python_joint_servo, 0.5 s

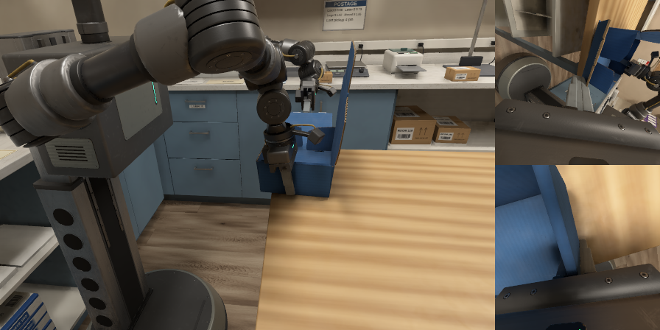R joints 112 8 -115 107 -66 4 13, 517 -76 18, 20 -2 -98, -10 -99 0, 9. L joints 97 56 -106 79 -53 56 -56, 551 321 57, -7 -81 -58, -6 -58 81, 0. Torso joints 675. Base. Camera 533 -710 413, -16 87 -46, 99 16 -4
right.servo_j([1.950, 0.142, -2.000, 1.860, -1.151, 0.063, 0.223])
right.gripper.move(0.009)
left.servo_j([1.691, 0.974, -1.850, 1.385, -0.927, 0.972, -0.985])
left.gripper.move(0.000)
torso.move(0.675)
base.move(0.000, 0.000, 0.000)

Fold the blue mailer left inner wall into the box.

right.servo_j([1.951, 0.138, -2.002, 1.862, -1.153, 0.055, 0.224])
right.gripper.move(0.007)
left.servo_j([1.759, 0.997, -1.765, 1.554, -0.869, 0.888, -0.788])
torso.move(0.673)
